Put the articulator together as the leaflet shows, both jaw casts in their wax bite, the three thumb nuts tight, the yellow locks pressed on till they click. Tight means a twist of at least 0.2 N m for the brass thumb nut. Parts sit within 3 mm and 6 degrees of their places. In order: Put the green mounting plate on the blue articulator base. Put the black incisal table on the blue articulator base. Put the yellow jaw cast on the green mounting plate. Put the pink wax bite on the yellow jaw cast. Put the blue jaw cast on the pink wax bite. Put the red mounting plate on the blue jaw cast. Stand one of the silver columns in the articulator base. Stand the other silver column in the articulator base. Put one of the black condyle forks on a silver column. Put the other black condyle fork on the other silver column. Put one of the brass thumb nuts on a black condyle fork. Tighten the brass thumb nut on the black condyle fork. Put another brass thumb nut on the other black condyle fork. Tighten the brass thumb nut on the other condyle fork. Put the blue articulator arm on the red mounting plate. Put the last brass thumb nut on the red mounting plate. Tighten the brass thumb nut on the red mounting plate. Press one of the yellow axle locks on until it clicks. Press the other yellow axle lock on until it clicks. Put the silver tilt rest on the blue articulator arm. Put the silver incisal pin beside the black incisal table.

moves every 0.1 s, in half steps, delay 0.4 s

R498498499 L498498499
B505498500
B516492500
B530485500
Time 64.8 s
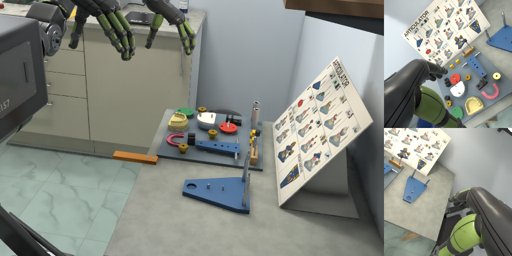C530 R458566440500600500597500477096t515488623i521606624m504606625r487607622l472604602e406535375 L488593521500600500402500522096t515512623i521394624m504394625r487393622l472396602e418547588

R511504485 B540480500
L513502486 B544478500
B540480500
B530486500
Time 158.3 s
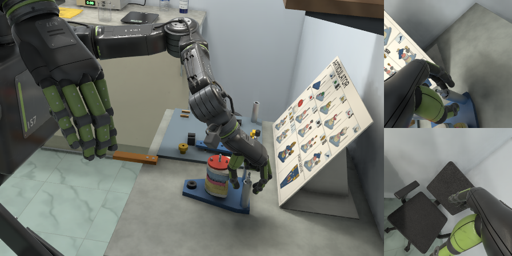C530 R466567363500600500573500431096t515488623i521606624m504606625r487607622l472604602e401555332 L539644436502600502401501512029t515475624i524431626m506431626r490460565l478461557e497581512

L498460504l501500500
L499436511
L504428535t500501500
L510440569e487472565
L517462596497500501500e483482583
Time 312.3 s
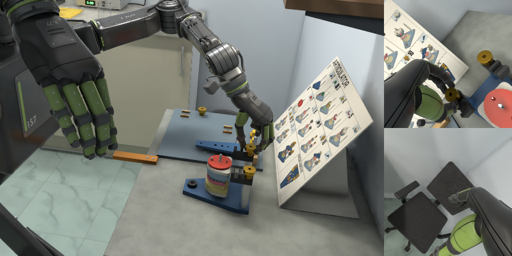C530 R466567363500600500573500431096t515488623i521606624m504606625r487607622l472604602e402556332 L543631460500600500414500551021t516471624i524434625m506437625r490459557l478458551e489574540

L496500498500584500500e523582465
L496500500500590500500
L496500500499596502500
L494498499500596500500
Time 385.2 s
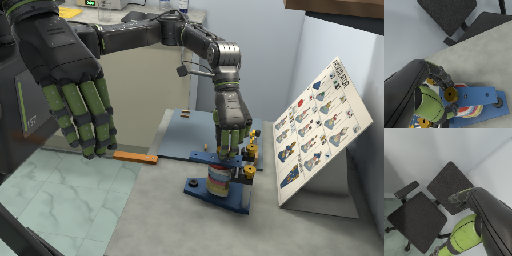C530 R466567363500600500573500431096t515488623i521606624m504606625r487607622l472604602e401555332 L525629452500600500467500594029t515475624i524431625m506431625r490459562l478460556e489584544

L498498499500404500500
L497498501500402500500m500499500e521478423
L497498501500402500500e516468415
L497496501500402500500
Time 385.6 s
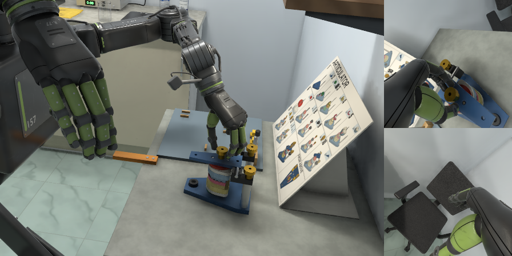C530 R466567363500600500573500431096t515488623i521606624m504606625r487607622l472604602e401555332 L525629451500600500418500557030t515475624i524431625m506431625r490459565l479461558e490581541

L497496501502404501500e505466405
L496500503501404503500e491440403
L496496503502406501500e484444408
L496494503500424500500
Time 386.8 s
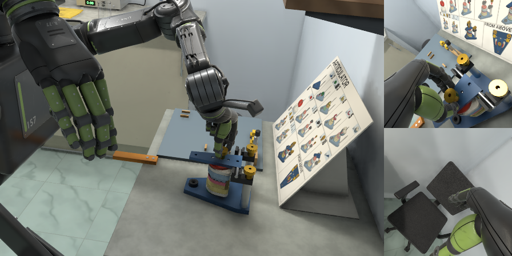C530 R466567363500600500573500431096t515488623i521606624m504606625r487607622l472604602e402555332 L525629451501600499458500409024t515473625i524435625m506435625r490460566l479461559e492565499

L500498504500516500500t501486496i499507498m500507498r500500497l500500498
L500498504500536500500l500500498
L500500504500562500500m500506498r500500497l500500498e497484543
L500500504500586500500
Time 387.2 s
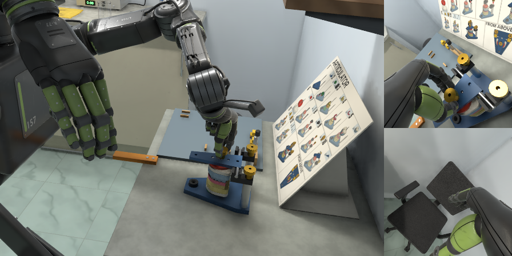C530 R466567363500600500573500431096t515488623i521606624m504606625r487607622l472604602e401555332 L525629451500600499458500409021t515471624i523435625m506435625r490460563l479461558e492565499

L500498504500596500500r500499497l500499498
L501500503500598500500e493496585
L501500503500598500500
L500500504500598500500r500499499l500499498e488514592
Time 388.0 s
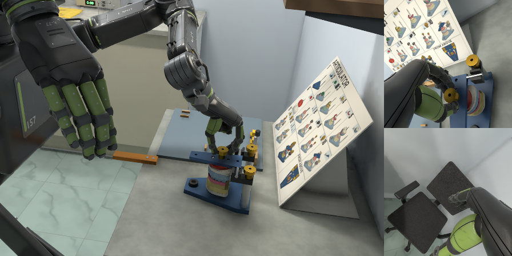C530 R466567363500600500573500431096t515488623i521606624m504606625r487607622l472604602e402555332 L525629451500600500401500488021t515471624i523436625m506436625r490459558l479460553e491563523

L501500503499578502500
L499500502497576501500
L499500502497574501500e509552509
L499498502500578500500e520582494
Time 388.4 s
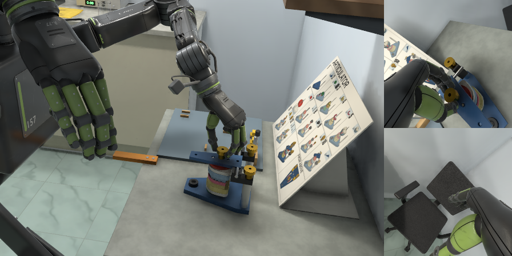C530 R466567363500600500573500431096t515488623i521606624m504606625r487607622l472604602e401555332 L525629451500600500418500557021t516471624i523435625m506436625r490458557l478459551e488567539

L497498501500584500500e527598475
L499500502499588502500
L499500502499594502500
L497498501498586499500t499486496r500499500
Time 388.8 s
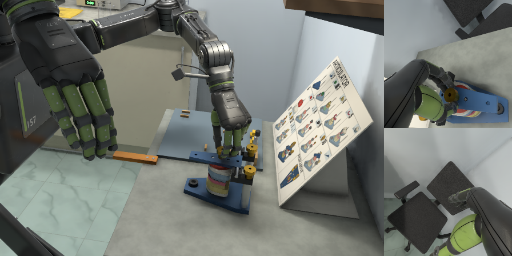C530 R466567363500600500573500431096t515488623i521606624m504606625r487607622l472604602e402556332 L525629451500600500462500593021t516471624i523435625m506436625r490458556l478458551e488575544

L496498500498566499500
L497498501500542500500t499493498i500503499m500503499
L497498501500522500500t501500500i500499500m500501500r500501500
Lt501502500i500498500m500498500
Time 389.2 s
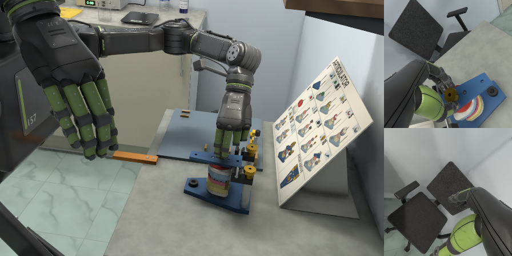C530 R466567363500600500573500431096t515488623i521606624m504606625r487607622l472604602e401555332 L525629451500600500528500596021t516471624i523435625m506436625r490458556l478458551e494590535

L496498503501498498500t500503500i500496500m500496500
L498498504503484499500t500502500i500497500m500497500
L499498502500468500500i500499500
Re501500503 L499500502500446500500m500499500r500501502l500501502e486492549
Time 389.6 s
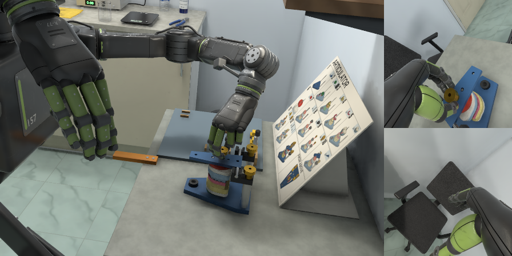C530 R466567363500600500573500431096t515488623i521606624m504606625r487607622l472604602e401555332 L525629451500600499559501581022t515472624i524434625m506435625r490457556l478458551e496591526

L500500504500422500500t500501500r500501503l500501503
L500498504500410500500m500499500r500501503
L498496504498410499500i500499500r500501506l501502505
L497496501498412499500l501501503e479462539
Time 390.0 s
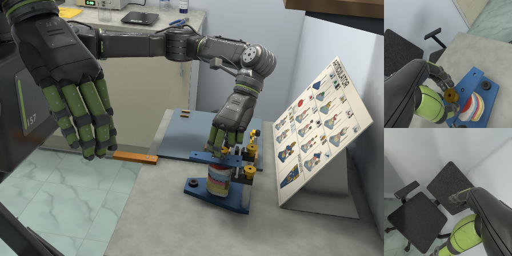C530 R466567363500600500573500431096t515488623i521606624m504606625r487607622l472604602e401555332 L525629451500600500549500587028t516475624i524431625m506432625r490458556l478458551e495591529

L497498501498416499500t499500500r500500504l500500503
L497498501500418500500r500500502l500500502
L499496502499416502500r500500502e504494491
L500498500497414501500l501500501
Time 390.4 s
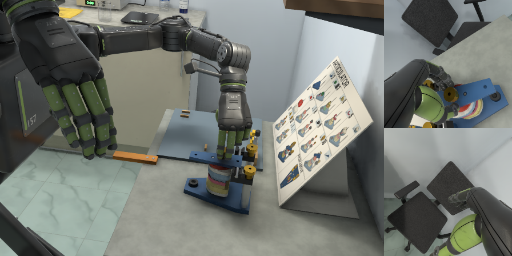C530 R466567363500600500573500431096t515488623i521606624m504606625r487607622l472604602e401555332 L525630452500600500488500599030t516476624i524431625m506431625r490460561l478460554e491587542

L500500500500408500500l501500501
L497498501500404500500
L497496501500404500500
L497498501502404501500l500501501e519470414
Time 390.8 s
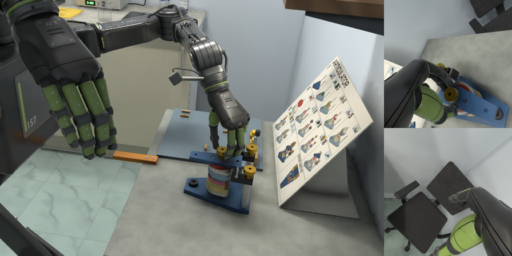C530 R466566363500600500573500431096t515488623i521606624m504606625r487607622l472604602e401555332 L525629452500600500432500573030t515476624i524431625m506431625r490460565l478460558e489581544

L497498501502402501500
L497496501502402501500e508468404
L496500500502404501500e495448403
L496498503502404501500e485440405
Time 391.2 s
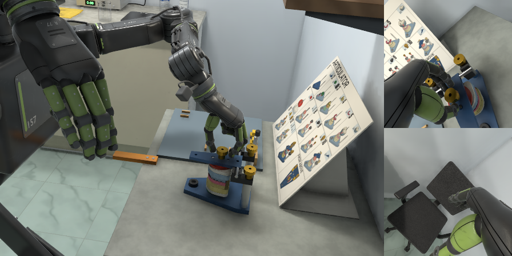C530 R466567363500600500573500431096t515488623i521606624m504606625r487607622l472604602e401555332 L525629451500600498401500511030t515476624i524431625m506431625r490460566l479460559e493579532

L496496503500418500500e487464425
L497494501500440500500t500498500i500501500m500502500e488478446
L498498504500464500500t500495500i500504500m500505500
L498496504500482500500
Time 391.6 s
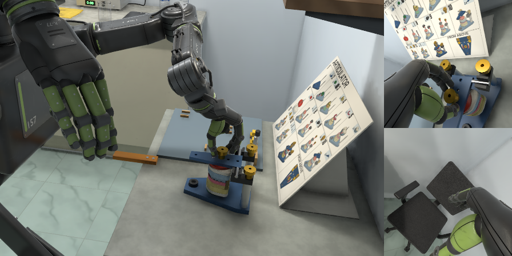C530 R466567363500600500573500431096t515488623i521606624m504606625r487607622l472604602e401555332 L525630451500600499419499442030t515476624i524431625m506431625r490460566l479461560e495570512

L498498504499492502500t500501500i500504500m500504500
Lt500499500i500502500m500501500
Lt501493499m500502499l500499499
Lt501486497i499503499m500504498r500500497l501500498
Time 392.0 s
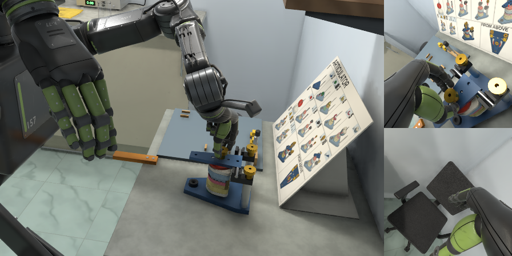C530 R466567363500600500573500431096t515488623i521606624m504606625r487607622l472604602e401555332 L525629451501600499455500411026t515474624i524432625m506433625r490460566l479461560e492564500

Lt502484495i499505498m500506497l501500497
L499500502501512498500t501486496r500500497l501500497
L499500502501528498500t501486496i499507498m499508497r500500497e497488512
L500500504500554500500r500500497l501500498
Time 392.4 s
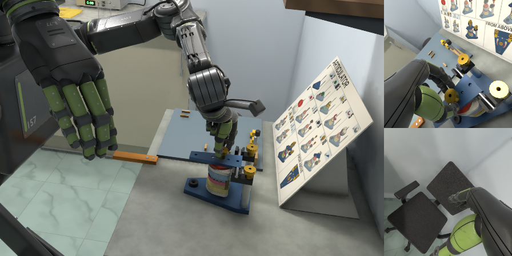C530 R466567363500600500573500431096t515488623i521606624m504606625r487607622l472604602e401555332 L525629451500600499459499409024t515474625i524435625m506435625r490460566l479461559e492565499

L500500504500580500500m500507498r500500497l500500498
L501500503500594500500r500500497l500500498e496486573
L501500503500598500500
L501500503500598500500r500499498l500499498
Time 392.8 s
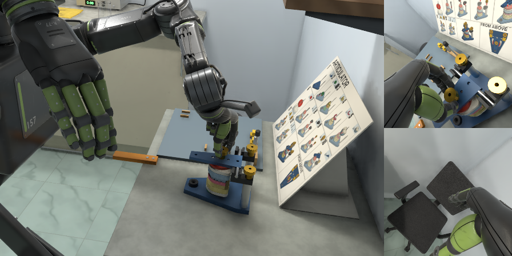C530 R466567363500600500573500431096t515488623i521606624m504606625r487607622l472604602e401555332 L525629451501600499449500414021t515471624i523435625m506436625r490460562l479461556e492564501

L501500503500596500500e489512590
L501500503500596500500
L501500503500598500500r500499499l500499499e486526582
L501500503498592499500
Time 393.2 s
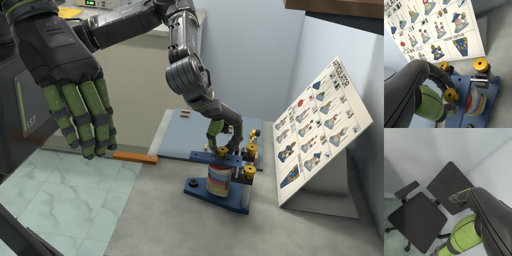C530 R466567363500600500573500431096t515488623i521606624m504606625r487607622l472604602e401555332 L525629451500600499406500465021t515471624i523435625m506436625r490460559l479461553e491561516

L499500502497582501500e487516547
L499500502499576502500t499485496r499499499l500499499
L499500502500574500500
L499500502499572502500
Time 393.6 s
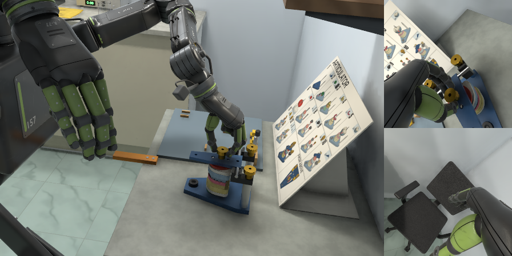C530 R466567363500600500573500431096t515488623i521606624m504606625r487607622l472604602e401555332 L525629451500600500407500538021t516472624i523435625m506437625r490459557l479460552e489565535

L498500499499576502500e517574501
L498500499500582500500e524598487
L498500504500586500500e528588464
L497500501499592502500
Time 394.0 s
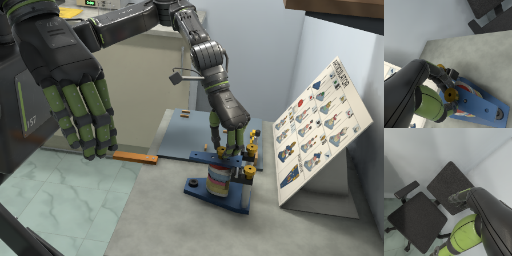C530 R466567363500600500573500431096t515488623i521606624m504606625r487607622l472604602e401555332 L525629451500600500445500584021t515471624i523435625m506436625r490458556l478458551e487570543

L497500501499592502500
L496500500500574500500
L496498500500552500500t500490497i500505499m500505498r500499500
L495498502500532500500t500497500i500501500m500501500
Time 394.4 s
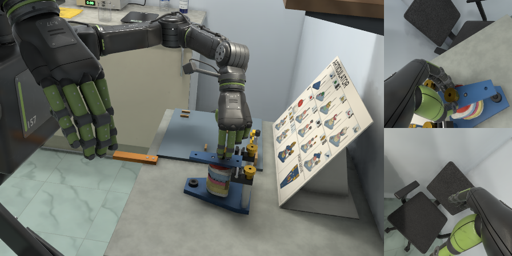C530 R466566363500600500573500431096t515488623i521606624m504606625r487607622l472604602e401555332 L525629451501600500503500600021t515471624i523435625m506436625r490458556l478458551e492587540

L496500503500514500500t500501500i500498500m500499500r500501500
L497500501500500500500t500503500i500496500m500497500r500501500
Re501500503 L497500501500490500500m500497500e498492508
L498498504500474500500i500499500
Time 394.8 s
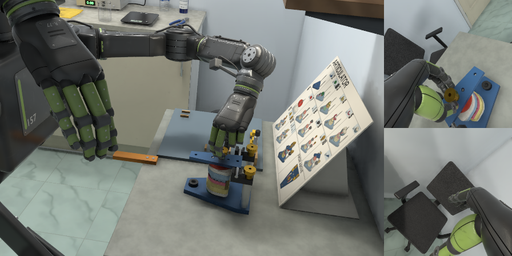C530 R466567363500600500573500431096t515488623i521606624m504606625r487607622l472604602e401555332 L525629451500600499555501584021t515471624i524435625m506436625r490458556l478458551e496591527

L500496504500456500500i500501500
L499498502501432498500
L499498502500414500500t500501500m500498500r500501504l500501501
L498498504500410500500i500499500l501502505e475470557
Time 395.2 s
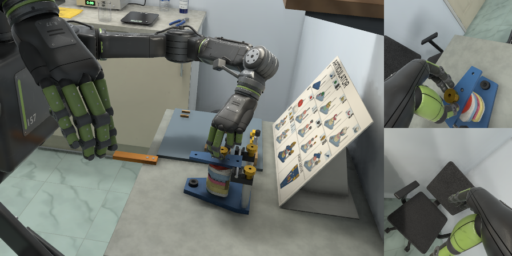C530 R466567363500600500573500431096t515488623i521606624m504606625r487607622l472604602e401555332 L525630451500600499557501582028t515475624i524431625m506433625r490459556l478458551e496591526

L498498504500414500500r500501507l500501504
L499496502498416499500l501501506
L500494500498418499500r500500504
L497500501499418502500r500500502l501501503e501486498
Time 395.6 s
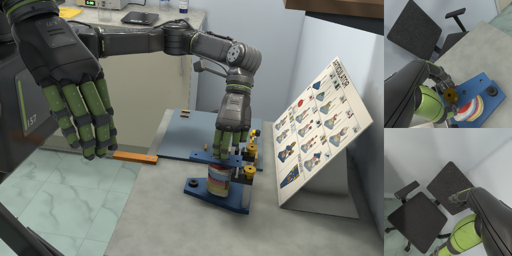C530 R466567363500600500573500431096t515488623i521606624m504606625r487607622l472604602e401555332 L525630451500600500512500599028t515475624i524432625m506432625r490459557l478458551e492589538

L497500501499416502500r500500502
L500498500500412500500l500500501
L497498501501406498500l500500501
L497496501501402498500
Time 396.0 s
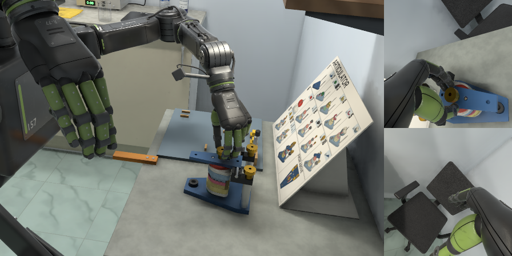C530 R466566363500600500573500431096t515488623i521606624m504606625r487607622l472604602e401556333 L525630451500600500451500587030t515476624i524431625m506430625r490460564l479460558e489581544

L497496501500402500500
L497498501500404500500e518480411
L497498501502404501500
L497498501502402501500e504470407
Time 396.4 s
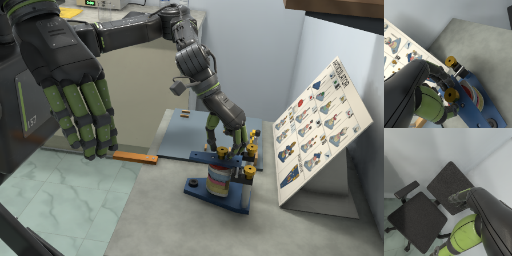C530 R466567363500600500573500431096t515488623i521606624m504606625r487607622l472604602e401555332 L525630451500600499407500538030t515476624i524431625m506430625r490460566l479461559e491578537

L496500503501402503500e492448405
L496496503502410501500e484448411
L497494501500430500500e487470434
L497496501500452500500t500495500i500504500m500505500e491486458
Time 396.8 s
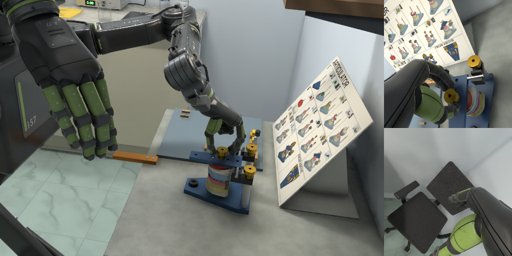C530 R466567363500600500573500431096t515488623i521606624m504606625r487607622l472604602e401555332 L525629451501600499406500466030t515476624i524431625m506430625r490460566l479461559e495575520

L498498504500472500500
L498498504500488500500t500495500i500504500m500505500
L498498504499496502500t501499500i500499500m500501500
Lt501493498i499502499m500502498r500500499l500500499
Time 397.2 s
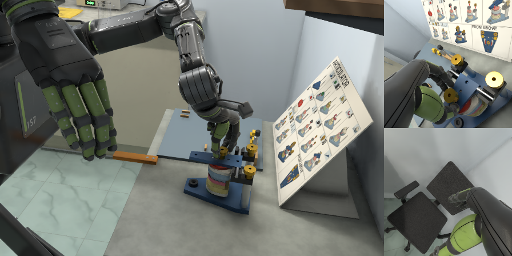C530 R466567362500600500573500431096t515488623i521606624m504606625r487607622l472604602e401555332 L525630451501600499446500416030t515476624i524431625m506430625r490460566l479461559e493565502

L499498502500500500500t502487497i499504499m500505498r500500497l500500497
Lt501485496i499506499m500506498l501500497
L498498504500504500500t501487496m500506498r500500497
L498498504500520500500t501486496i499507498m500507497r500500497l501499498
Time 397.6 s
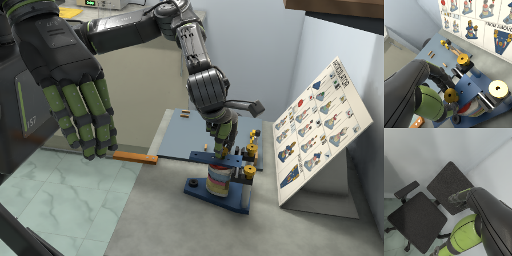C530 R466567363500600500573500431096t515488623i521606624m504606625r487607622l472604602e401555333 L525629451500600499458499409024t514473625i524434625m506435626r490460566l479461559e492565499

L498498504500540500500l501499498
L500498504498568499500r500500497l500500498e497482549
L500500504498588499500m499507498l500500498
L500498504501596498500r500499497l500500498
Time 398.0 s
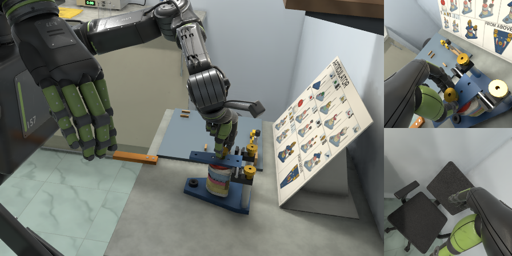C530 R466567363500600500573500431096t515488623i521606624m504606625r487607622l472604602e401555332 L525630451500600500457500409021t515471624i523434625m506435625r490460563l479461556e493565499

L501498503501598498500e492496582
L501500503500598500500t500486496m500506498r500499498l500499498
L501500503500598500500e488516592
L501500503500598500500
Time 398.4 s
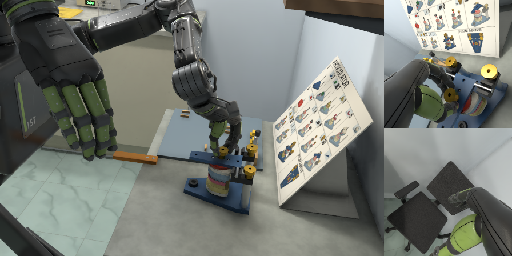C530 R466567363500600500573500431096t515488623i521606624m504606625r487607622l472604602e401555333 L525630451500600499420499439021t515471624i523435625m506436625r490460560l479460554e492562510

L501500503500596500500r499499499l500499499e484526576
L501500503498588499500e483518559
L501500503497580501500
L501500503499576502500t499486496r500498499
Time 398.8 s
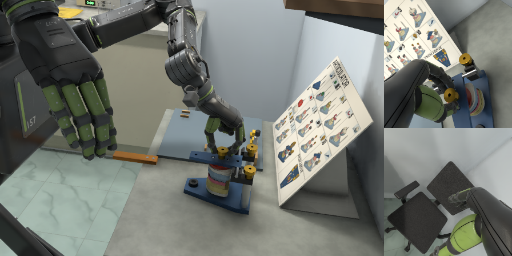C530 R466567363500600500573500431096t515488623i521606624m504606625r487607622l472604602e401555332 L525630451500600500400500510021t515472624i523435625m506436625r490459557l479459551e490563529

L499500502500574500500
L499500502498572499500e512558508
L499498502497578501500e520584496
L499498502499584502500e526592473
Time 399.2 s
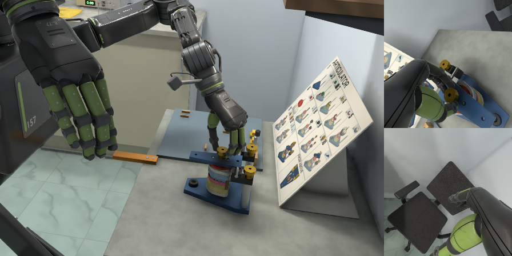C530 R466567363500600500573500431096t515488623i521606624m504606625r487607622l472604602e401555332 L525630451500600500429500570021t515471624i523435625m506436625r490458556l478458551e487568541

L499500502499590502500
L497500501499594502500
L497498501499584502500
L497498501499564502500i500506499m500506498
